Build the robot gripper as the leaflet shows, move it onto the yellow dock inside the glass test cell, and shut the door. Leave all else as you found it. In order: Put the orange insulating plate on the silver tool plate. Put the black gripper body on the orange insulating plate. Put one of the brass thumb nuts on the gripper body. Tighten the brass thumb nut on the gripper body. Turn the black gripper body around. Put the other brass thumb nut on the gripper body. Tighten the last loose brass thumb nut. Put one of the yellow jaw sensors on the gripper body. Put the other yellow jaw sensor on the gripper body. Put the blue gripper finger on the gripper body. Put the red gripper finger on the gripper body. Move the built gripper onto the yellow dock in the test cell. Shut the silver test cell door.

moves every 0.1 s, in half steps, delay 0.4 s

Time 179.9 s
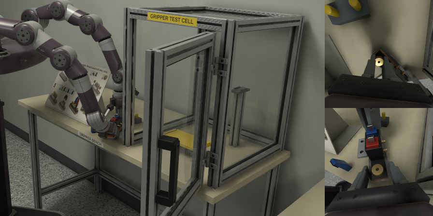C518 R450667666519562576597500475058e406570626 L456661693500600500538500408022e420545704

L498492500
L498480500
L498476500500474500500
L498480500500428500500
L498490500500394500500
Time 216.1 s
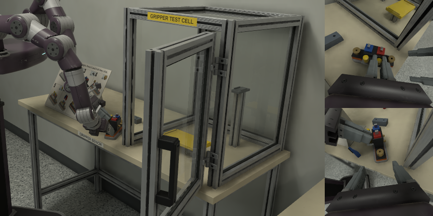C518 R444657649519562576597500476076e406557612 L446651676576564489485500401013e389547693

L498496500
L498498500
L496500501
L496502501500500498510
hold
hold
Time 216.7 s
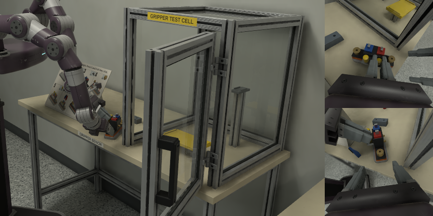C518 R443657649519562576597500476076e406557612 L446651676576564489485500401013e389547692

L498500502
L498498502
L495486503
L489474504
L482460504
L477454505
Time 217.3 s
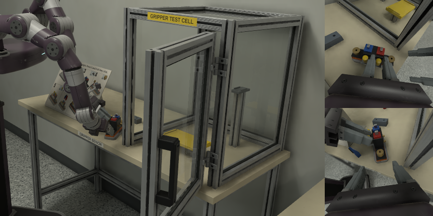C518 R443657649519562576597500476076e406557612 L446652676577563489485500401023e389548692

L475454505
L477460505
L484476503
hold
hold
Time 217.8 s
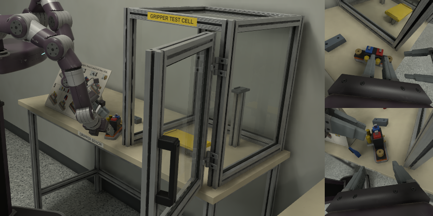C518 R443657649519562576597500476076e406557612 L442643676577563489485500401023e385538693

hold
R491490508500506500466 L502472508500498500500
R485480517500514500500 L505442515500496498500
R479472527500518500500 L507416521500494498500
R474468532500520500500 L509404525500492498500
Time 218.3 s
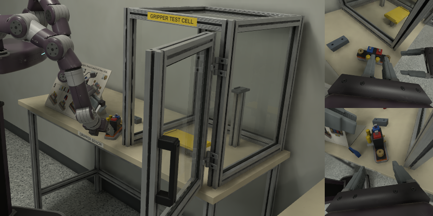C518 R443657649519562576597500476076e406557612 L440639677577563489485500401023e384535693

R471470537500524500500 L511396530500490498500
R470474539500526500500 L512392538500490498500
R467480544500528500500 L512392547502488498500
R465484548500530500500 L510394557502486498500
R466490550498532500500 L504400567502486498500
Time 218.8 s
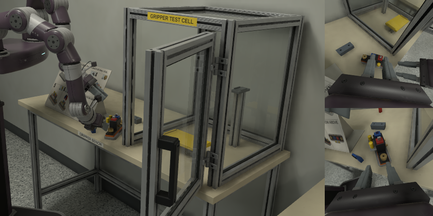C518 R439651654530562573593500462042e406547616 L441621681577563492489500401023e381516699

R466492550498532500500 L503402571500484500500
R465494548500530500500 L501408573500484500500
R465494544500530500500 L501416569502486500500
R469496535500526500500 L500428559502486500500
R475496526500520500500 L501442545502488500500
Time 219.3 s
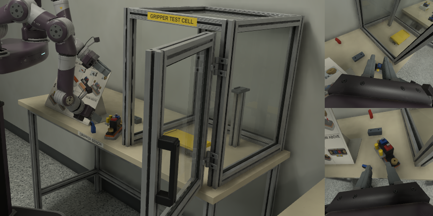C518 R431647666548562562579500439042e401542632 L444595694579562500499500400023e371495712

R485498516e456500524 L502466526
R493500506500504500500
hold
R500498498
L498498500
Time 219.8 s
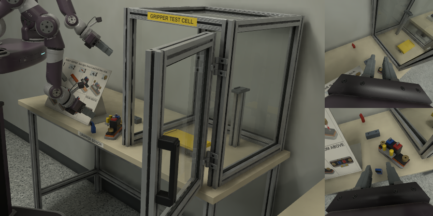C518 R424646676561562550564500423042e384541646 L444576709578562508510500401023e365482720

hold
hold
R498500498
hold
R500498498
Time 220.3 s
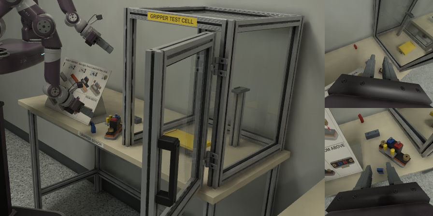C518 R424646676561562550563500422042e383541646 L444576710578562509511500401023e365482720

hold
hold
R501514504
R506530509
R508544510500498500500
R511548512
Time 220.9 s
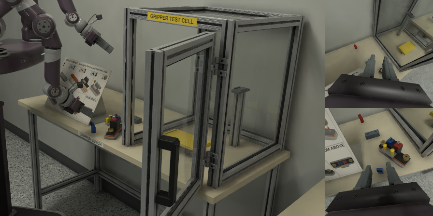C518 R424646676561562550563500422042e383541646 L444576710578562509511500401023e365482720

R510546510
R510540508e491546504
R506530507
R503520505
R502506502500500498500
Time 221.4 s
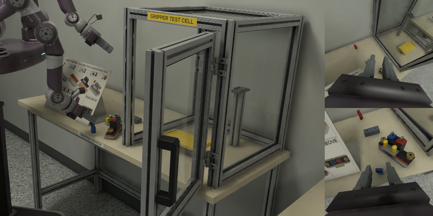C518 R427656678560562550564500423042e385552648 L444576710578562509511500401023e365482720

hold
hold
R498500500500500500460
R498500500500500500460
R498498500500500500467
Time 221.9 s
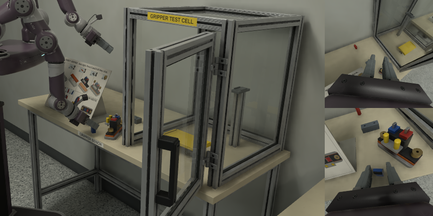C518 R428662680561562550564500423042e384557648 L444576710578562509511500401023e364482720

hold
hold
hold
R500480500500496500500
R502460500500492500500
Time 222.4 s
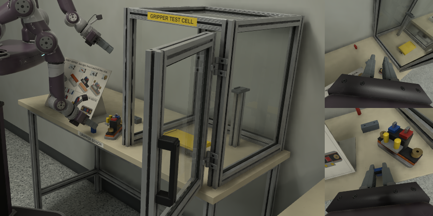C518 R428662680561562550564500423021e384557648 L444576710578562509511500401023e364482720

R508438498500486500500
R515424501502480500500
R526414505502472500500
R537412508502466500500
R550420516502462500500
R561436520500462500500
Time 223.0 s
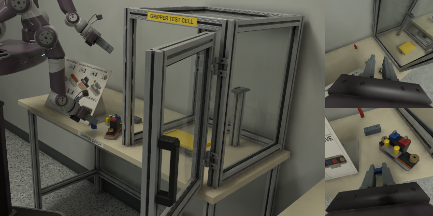C518 R430652680557562554569500428021e385547645 L444576710578562509511500401023e364482720

R566458523500462502500
R569474524500464500500
R562494521500470500500
R551504518500476500500
R531510512500486500500
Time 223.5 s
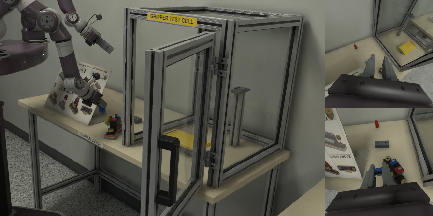C518 R442634683538562569588500452021e394535640 L444576710578562509511500401023e364482720

R518510506502492498500
R505506503
hold
R498498498500500500500
hold
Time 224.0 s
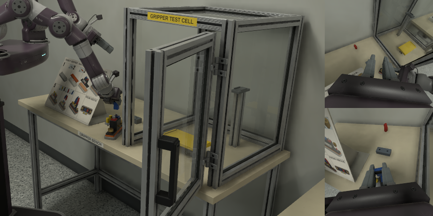C518 R455634688521562575596501472021e402542640 L444576710578562509511500401023e364482720

hold
R496502493
R495504487
R494508483
R495510485498498500500
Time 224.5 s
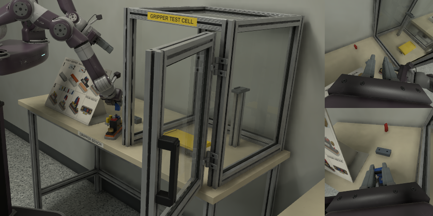C518 R455635688521561576596501473021e402543640 L444576710578562509511500401023e364482720

R496510489
R497506495
R498502498
R498500498
R498500498
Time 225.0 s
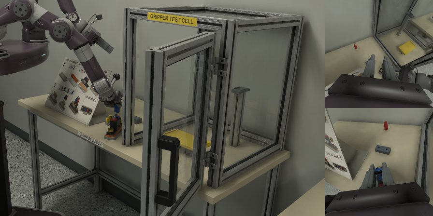C518 R455637685520562576597501474021e403545638 L444576710578562509511500401023e364482720

R498504498
R498506500
R498508500
R498508500
R498508500
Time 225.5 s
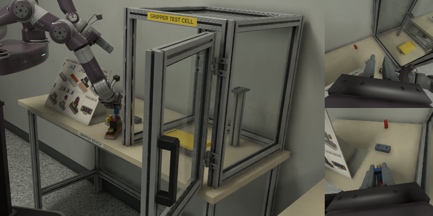C518 R455638684520562576597500474021e403546638 L444576710578562509511500401023e364482720

hold
hold
hold
hold
R498502500
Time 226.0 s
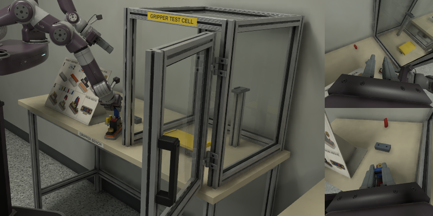C518 R455641684520562576597501474021e403548638 L444576710578562509511500401023e364482720

R498504500
R498508500
R498510500
R498514502
R498518502
R498520502
R498520502
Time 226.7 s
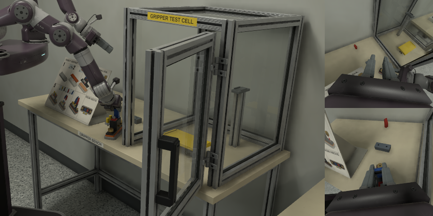C518 R455641684520562576597500474021e403549638 L444576710578562509511500401023e364482720

hold
hold
R498516502
R498512502
R498506502
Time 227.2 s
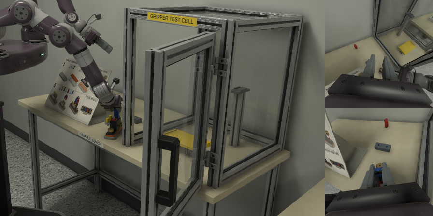C518 R455641684520561576597500475021e403549637 L443576710578562509511500401023e364482720

R498500502
R498496502
R498492502
hold
R498492500
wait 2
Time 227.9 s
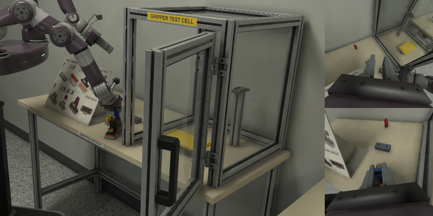C518 R455641684520562576597500474021e403548638 L444576710578562509511500401023e364482720

R498494498
R498496498
R498500498
R498502498500500500513
hold
hold
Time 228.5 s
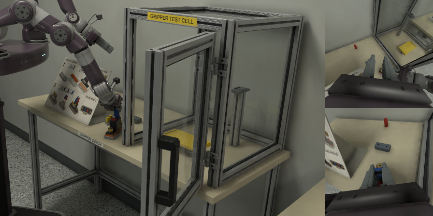C518 R455641684520562576597500474021e403548638 L444576710578562509511500401023e364482720

hold
R498498498
R495488497
R494474493
R493460485
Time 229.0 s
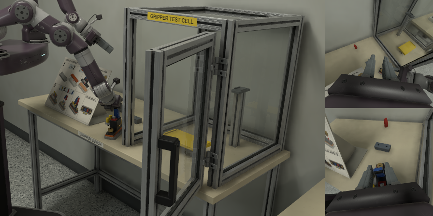C518 R455641684520562576597500474034e403548638 L444576710578562509511500401023e364482720

R493452479
R491454475
R491460477
R495474485
hold
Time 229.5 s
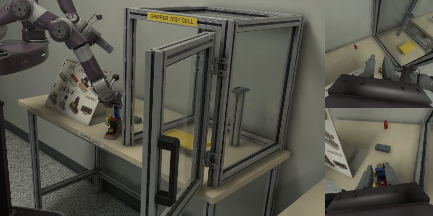C518 R454634681520562576596500474034e402541636 L444576710578562509511500401023e364482720

hold
hold
hold
R490470494500514500508
R483440485500528500500
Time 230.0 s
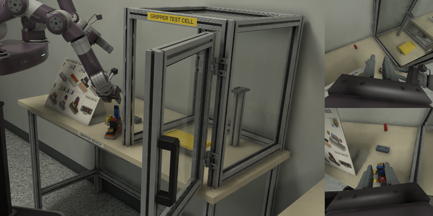C518 R453629678520562576597500474034e401536634 L444576710578562509511500401023e364482720

R475412479500538498500
R468400474500546498500
R467390470500550500500
R467390470500552502500
R469394470500550502500
